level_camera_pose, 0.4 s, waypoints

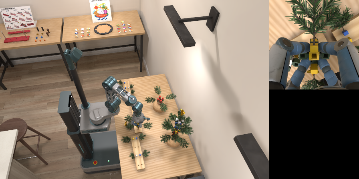R 19 1536 863, 3 100 0, -93 3 -38, 25, tips 0 -22 157, 22 0 158, 0 22 157, -22 0 158. Base. Camera 1665, -1 77 63, 100 1 0
R505884466503600500407503462025t500500500i500500500m500500500r500500500 B500500500

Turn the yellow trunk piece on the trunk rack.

R505885466503600499401503486010t500506498i488500494m500488494r513500494
